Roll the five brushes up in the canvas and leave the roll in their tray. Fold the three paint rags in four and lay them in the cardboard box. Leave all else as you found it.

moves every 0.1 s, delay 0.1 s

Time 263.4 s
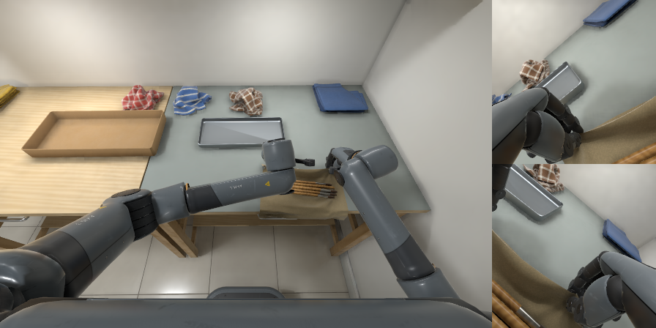C554 R575651350501600500498500600000t518547620i525559624m506554623r486543557e591613238 L523647354500600500499500400000t518452620i525441625m506446623r486457556e442601291 E500554

R500498503 L500499501
R500498504
R500498505 L500498500
R499498505
R499498505 L499499500
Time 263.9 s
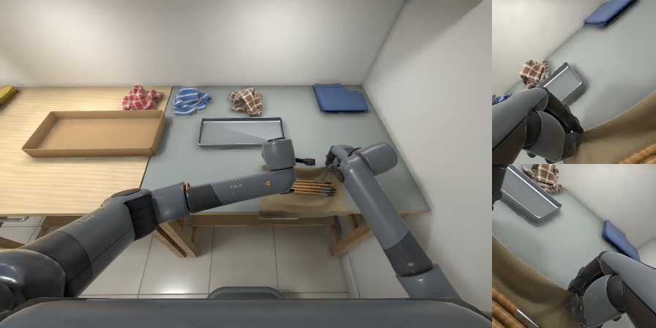C554 R575650352501600500498500600000t518547620i525559624m506554623r486543557e591613240 L523646354500600500499500400000t518452620i525441625m506446623r486457556e442601291 E500554

R500498505 L499499501
R500498505
R500498504 L500498502
R500497503 L501498502
R501496503 L501497502
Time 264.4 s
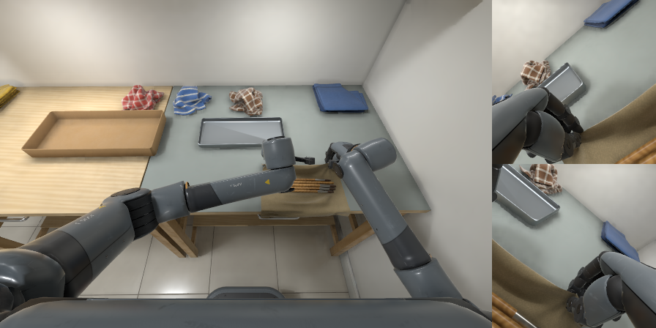C554 R575649354501600500498500600000t518547620i525559624m506554623r486543557e591613242 L523646355500600500499500400000t518452620i525441625m506446623r486457556e442600291 E500554

R501496504 L500497502
R500497503 L499497502
R500497503 L499497502
R500496502 L499497503
R500496502 L499497503
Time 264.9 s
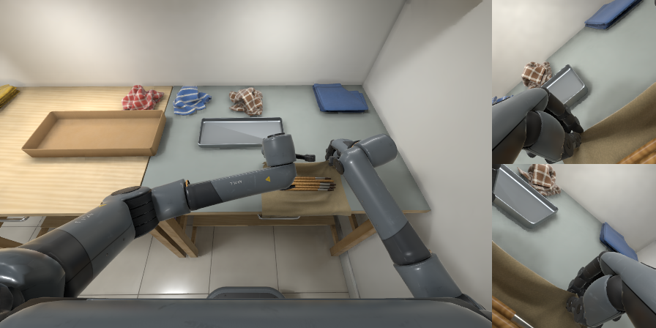C554 R575647356501600500498500600000t518547620i525559624m506554623r486543557e591613244 L523644356500600500499500400000t518452620i525441625m506446623r486457556e442600291 E500554

R500497503 L500497502
R500497503 L500496502
R500496503 L500496502
R500496502 L500497502
R500498501 L500498501
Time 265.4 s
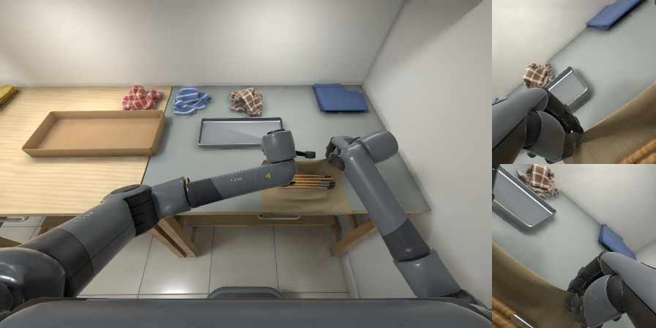C554 R575645357501600500498500600000t518547620i525559624m506554623r486543557e591613246 L523643357500600500499500400000t518452620i525441625m506446623r486457556e442599292 E500554

hold
hold
hold
R500499497 L500499497
R500498494 L500498493
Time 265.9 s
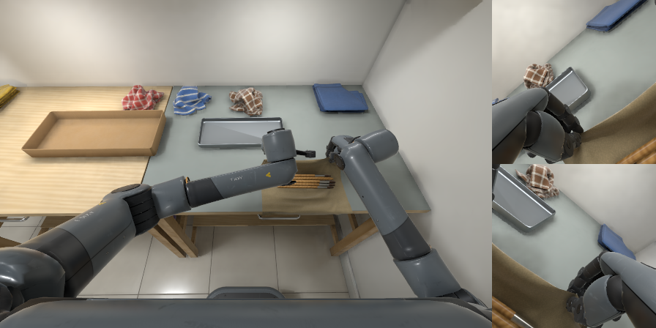C554 R575645357501600500498500600000t518547620i525559624m506554623r486543557e591612246 L523642357500600500499500400000t518452620i525441625m506446623r486457556e442599292 E500554

R500497492 L500497491
R500497491 L500496491
R500497491 L500497492m500514492e496499500
R500498491 L500498492
R500497492 L499497492
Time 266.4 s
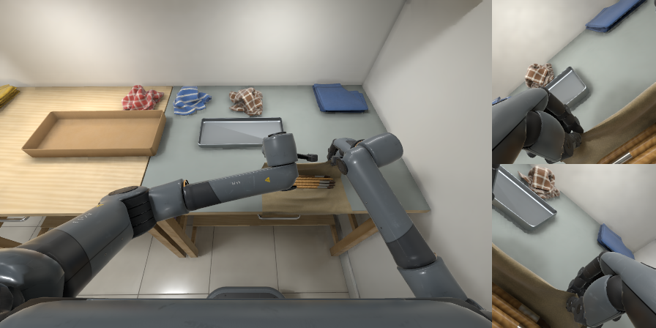C554 R575644353501600500498500600000t518547620i525559624m506554623r486543557e592613243 L523641353500600501499501400000t518452620i525441626m506446623r486457556e441600291 E500554

R500497492 L499497491
R500497493 L500497493
R500496495 L501496495
R500496496 L501496497
R500497497 L500496497
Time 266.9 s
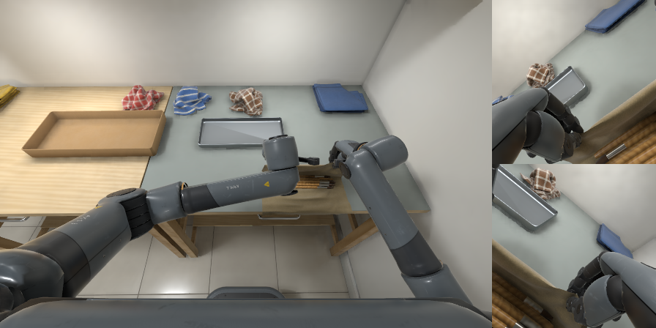C554 R575642349501600500498500600000t518547620i525559624m506554623r486543557e592613239 L523639349500600500499500400000t518452620i525441625m506446623r486457556e440600291 E500554

R500497497 L500496497
R500497496 L500496497
R499497496 L500496497
R499496496 L500496496
R500496496 L500496496
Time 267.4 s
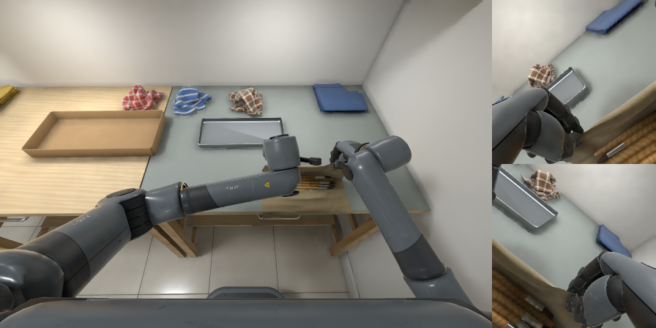C554 R575640347501600500498500600000t518547620i525559624m506554623r486543557e593612238 L523637348500600500499500400000t518452620i525441626m506446623r486457556e439600291 E500554

R500497496 L499496496
R500497496 L499496496
R501496496 L500497496
R501496496 L500497496
R500497497 L501497496
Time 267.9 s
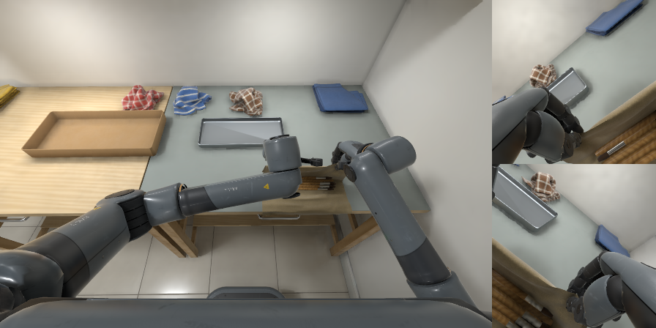C554 R576638345501600500498500600000t518547620i525559624m506554623r486543557e593612236 L523635346500600500499500400000t518452620i525441625m506446623r486457556e439601290 E500554

R499497497 L501496497
R499497497 L501496497
R500498498 L500498498
hold
L500500499
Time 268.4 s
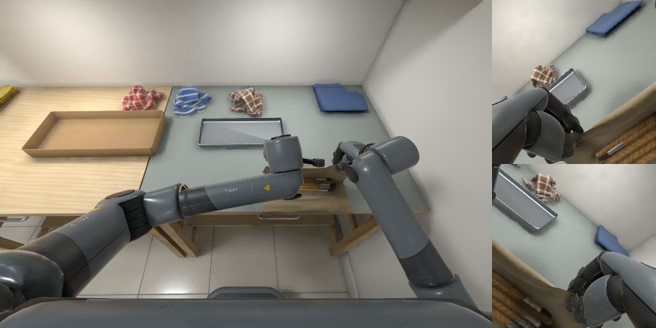C554 R575637344501600500498500600000t518547620i525559624m506554623r486543557e593612235 L523634344500600500499500400000t518452620i525441625m506446623r486457556e439601290 E500554

hold
hold
hold
hold
hold
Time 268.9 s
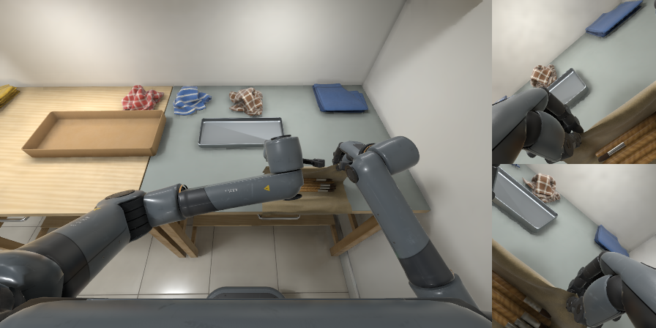C554 R576637344501600500498500600000t518547620i525559624m506554623r486543557e593612235 L523634344500600500499500400000t518452620i525441625m506446623r486457556e439601290 E500554

hold
hold
hold
hold
hold
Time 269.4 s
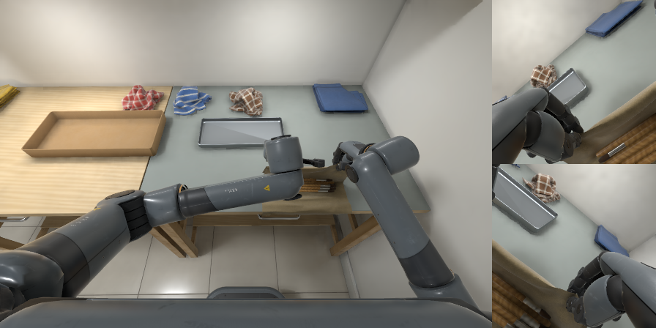C554 R576637344501600500498500600000t518547620i525559624m506554623r486543557e593612235 L523634344500600500499500400000t518452620i525441625m506446623r486457556e439601290 E500554

hold
hold
hold
hold
hold
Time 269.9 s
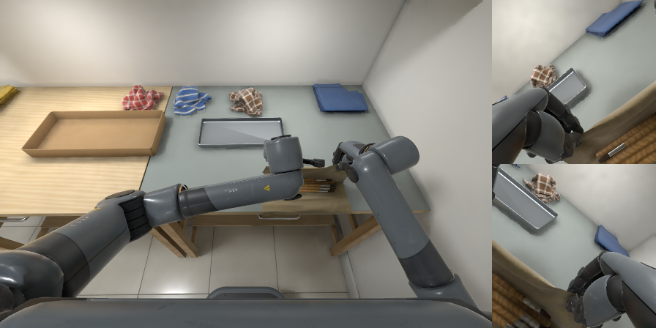C554 R576637344501600500498500600000t518547620i525559624m506554623r486543557e593612235 L523634344500600500499500400000t518452620i525441625m506446623r486457556e439601290 E500554

hold
hold
hold
hold
hold
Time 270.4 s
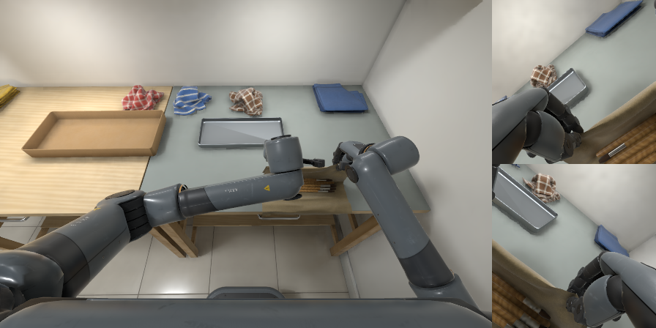C554 R576637344501600500498500600000t518547620i525559624m506554623r486543557e593612235 L523634344500600500499500400000t518452620i525441625m506446623r486457556e439601290 E500554

hold
hold
hold
hold
hold
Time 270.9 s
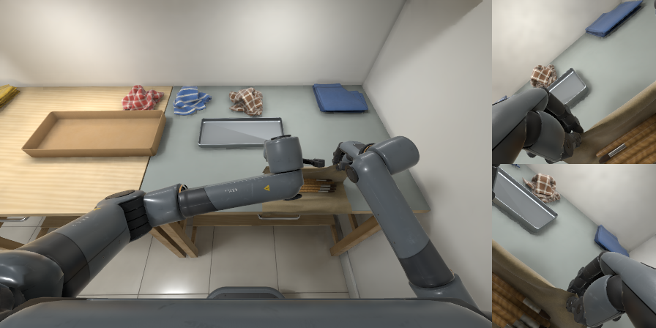C554 R576637344501600500498500600000t518547620i525559624m506554623r486543557e593612235 L523634344500600500499500400000t518452620i525441625m506446623r486457556e439601290 E500554

hold
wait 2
R500498499 L500498499
R500497497 L500497498
R500496496 L500496497
R500496496 L499497496
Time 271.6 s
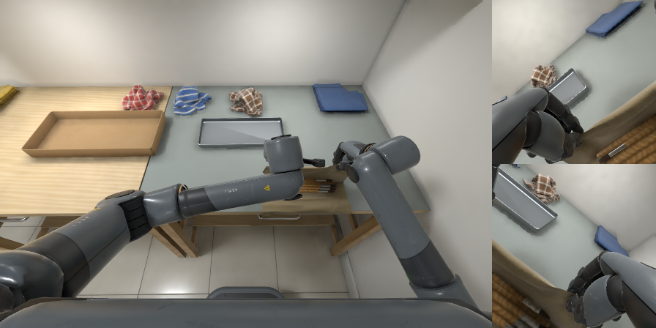C554 R576637343501600500498500600000t518547620i525559624m506554623r486543557e593612235 L523633344500600500499500400000t518452620i525441625m506446623r486457556e439601290 E500554

R500496496 L499497496
R500497496 L500497496
R500497496 L500496496
R499496496 L500496496
R499496496 L499497497
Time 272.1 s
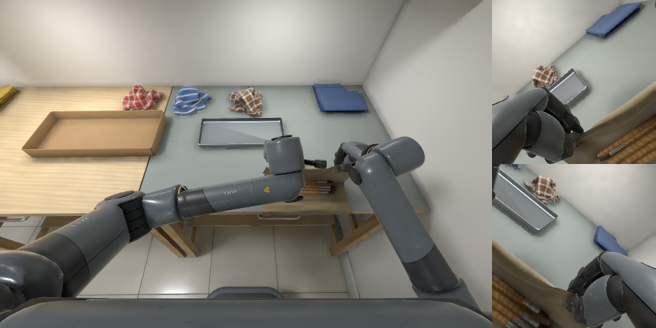C554 R575635341501600500498500600000t518547620i525559624m506554623r486543557e594612233 L523631342500600500499500400000t518452620i525441625m506446623r486457556e439601289 E500554

R500497496 L500497497
R501497497 L500497496
R500496497 L500496496
R500496496 L500496496
R500497496 L500496496
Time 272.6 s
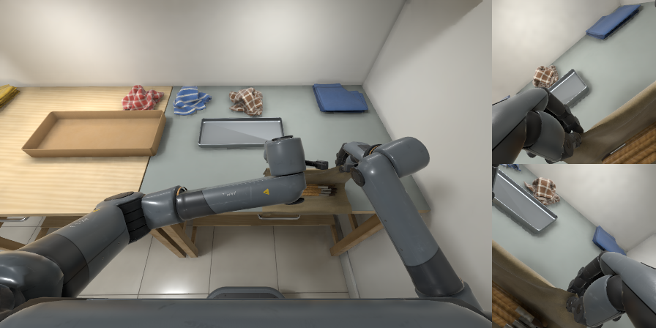C554 R575633340501600500498500600000t518547620i525559624m506554623r486543557e594611232 L523630340500600500499500400000t518452620i525441625m506446623r486457556e438602289 E500554

R500497496 L500497496
R500497496 L500497497
L500498498
hold
hold
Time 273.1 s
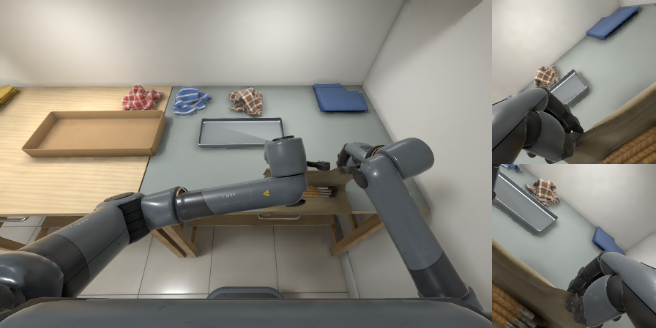C554 R575632338501600500498500600000t518547620i525559624m506554623r486543557e594611231 L523628338500600500499500400000t518452620i525441625m506446623r486457556e438602289 E500554

hold
hold
hold
R500498498 L500498498
R500497497 L500497496
